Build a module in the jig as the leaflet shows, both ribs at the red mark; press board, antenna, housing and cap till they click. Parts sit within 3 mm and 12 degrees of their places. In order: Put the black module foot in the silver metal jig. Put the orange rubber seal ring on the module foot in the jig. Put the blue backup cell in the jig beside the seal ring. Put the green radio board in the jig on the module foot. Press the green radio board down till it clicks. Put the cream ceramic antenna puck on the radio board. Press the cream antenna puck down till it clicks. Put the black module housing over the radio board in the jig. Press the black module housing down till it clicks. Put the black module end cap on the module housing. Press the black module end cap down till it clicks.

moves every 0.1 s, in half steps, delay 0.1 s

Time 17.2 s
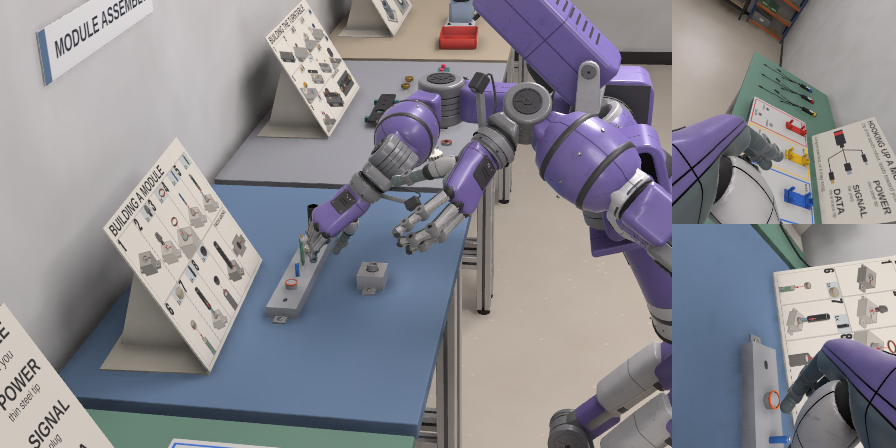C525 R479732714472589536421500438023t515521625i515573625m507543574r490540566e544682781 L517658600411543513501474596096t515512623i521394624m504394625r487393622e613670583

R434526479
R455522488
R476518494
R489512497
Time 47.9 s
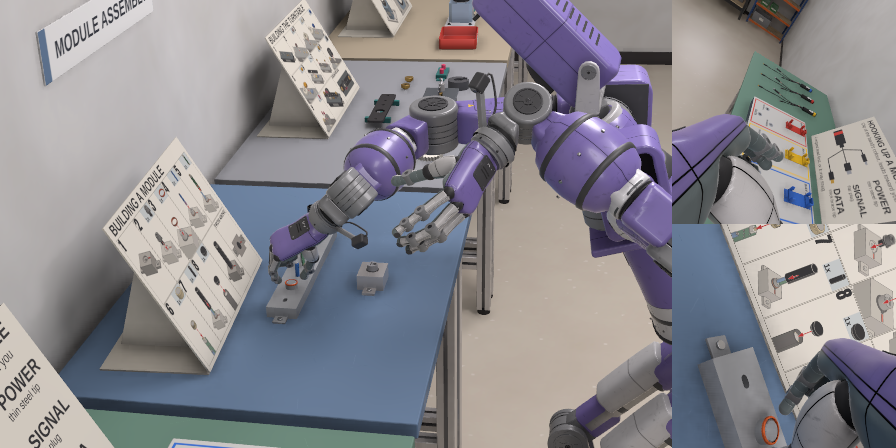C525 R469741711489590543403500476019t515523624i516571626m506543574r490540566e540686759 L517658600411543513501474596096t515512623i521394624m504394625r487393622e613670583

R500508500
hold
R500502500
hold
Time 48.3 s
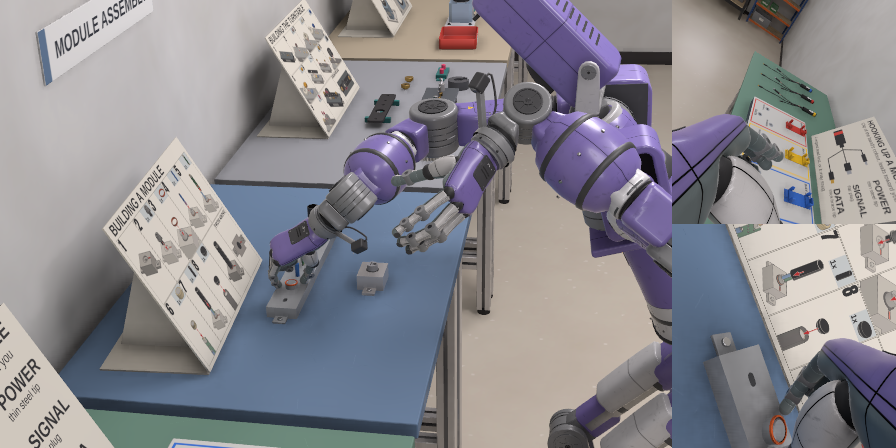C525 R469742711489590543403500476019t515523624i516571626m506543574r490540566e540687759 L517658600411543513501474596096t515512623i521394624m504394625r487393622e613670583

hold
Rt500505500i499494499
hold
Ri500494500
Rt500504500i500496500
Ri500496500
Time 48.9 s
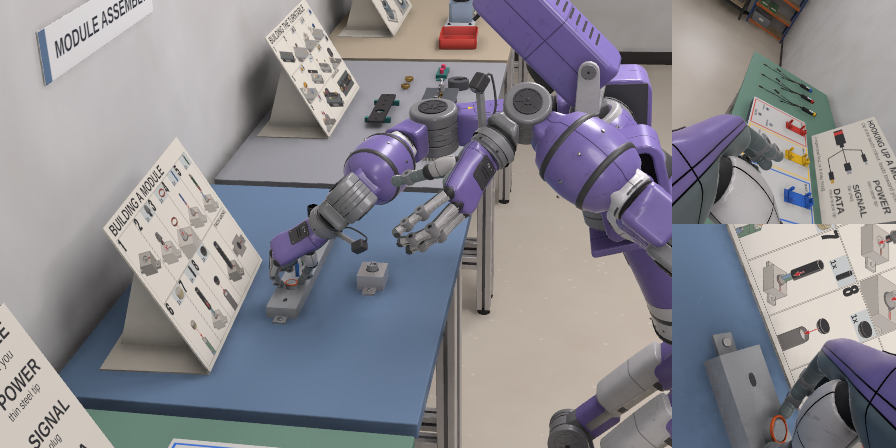C525 R469742711489590543403500476011t515528624i515565626m506543574r490540566e540687759 L517658600411543513501474596096t515512623i521394624m504394625r487393622e613670583

Rt500504500i500495500
Rt501503499i501496499r500500499
Rt501504499i501495499m500500497r500500497
Rt501506498i501493498
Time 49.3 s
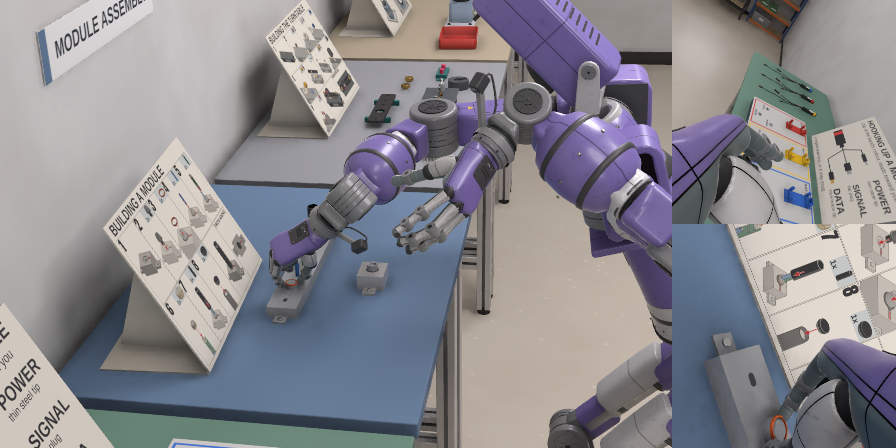C525 R469742711489590543403500476010t515529624i516564626m506543573r490540565e540687759 L517658600411543513501474596096t515512623i521394624m504394625r487393622e613670583

Rm500500497r500500497
Rm500500497r500500497
Rt500506499m500500497r500501498
hold
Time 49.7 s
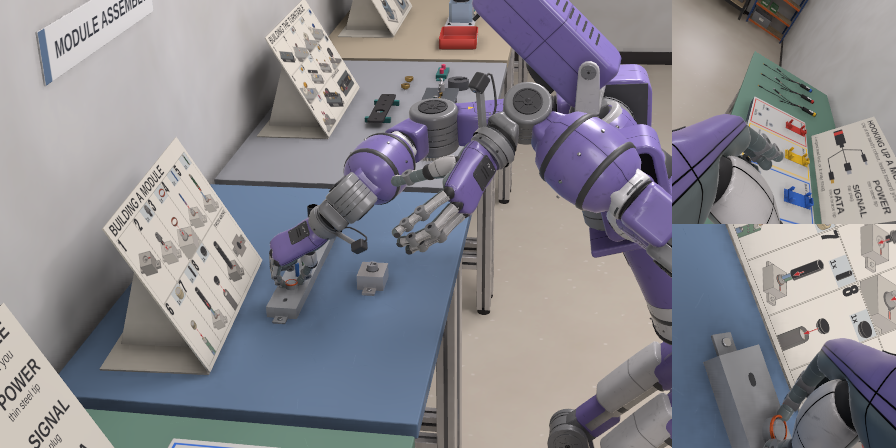C525 R469742711489590543403500476009t515529624i515563626m506544569r490540561e540687759 L517658600411543513501474596096t515512623i521394624m504394625r487393622e613670583

hold
R500498500m500500499r500501499
R500494500
R500490500
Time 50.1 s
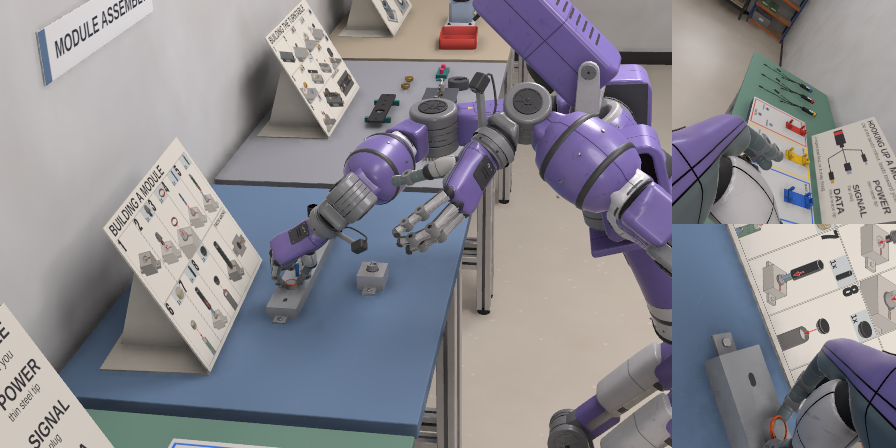C525 R469741711489590543403500476009t515529624i515563626m506544568r490542560e540686759 L517658600411543513501474596096t515512623i521394624m504394625r487393622e613670583

R500488500
R500492500
hold
hold
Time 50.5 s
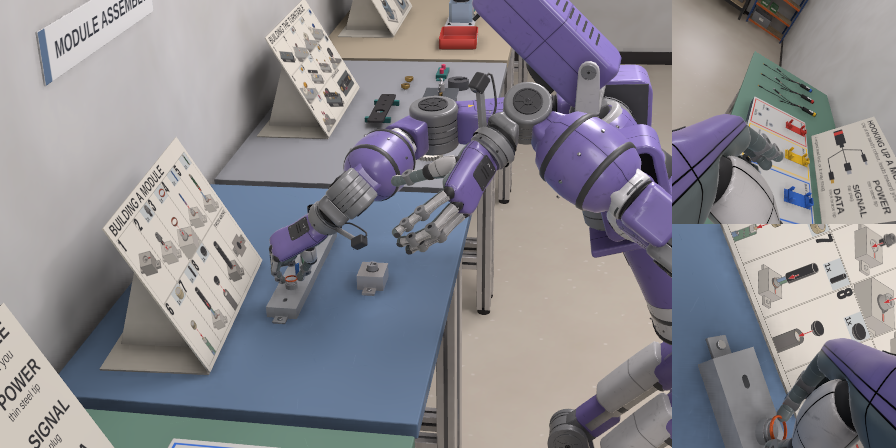C525 R470740711489590543403500476009t515529624i515563626m506544568r490542560e540686759 L517658600411543513501474596096t515512623i521394624m504394625r487393622e613670583

R523492508499500502500
R550484515497500505500
R573482525498500509500
R589486527498500509500
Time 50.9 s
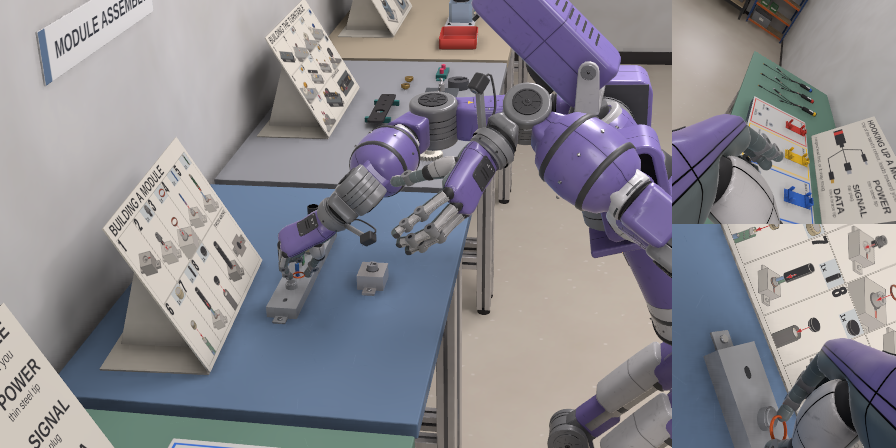C525 R479737714485590542403495476009t515529624i515563626m506544568r490542560e541683768 L517658601411543513501474596096t515512623i521394624m504394625r487393622e613670583

R595490529498500507500
R594492530498500507500
R589496529498502507500e514506544
R577502524500502506500
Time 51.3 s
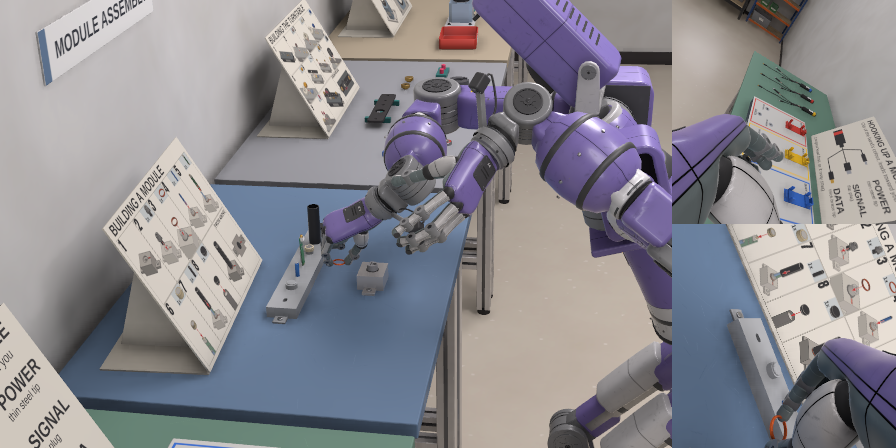C525 R497735719479589540404489476009t515529624i515563626m506544568r490542560e544683781 L517658600411543513501474596096t515512623i521394624m504394625r487393622e613670583

R557508517499500504500
R541514511499500504500e504494513
R521514507e500486500
R507508502e498486494
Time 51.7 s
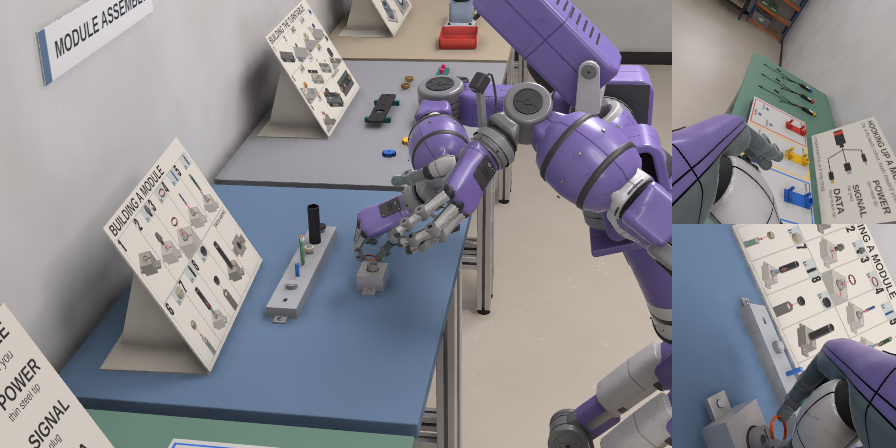C525 R508737723475589539404484476009t515529624i515563626m506544568r490542560e545682784 L517658601411543513501474596096t515512623i521394624m504394625r487393622e613670583

hold
hold
hold
hold
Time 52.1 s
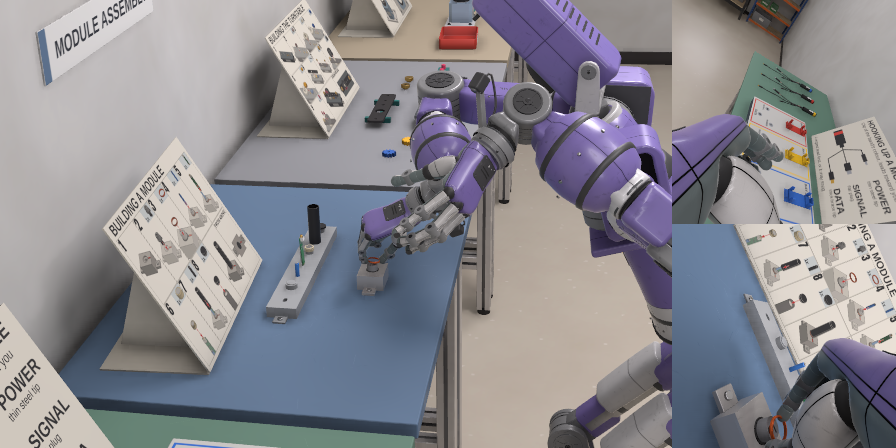C525 R508738723476589539404484476009t515529624i515563626m506544568r490542560e545681784 L517658600411543513501474596096t515512623i521394624m504394625r487393622e613670583

R499504498
R498506499
R498506499
R498506499
R498504499
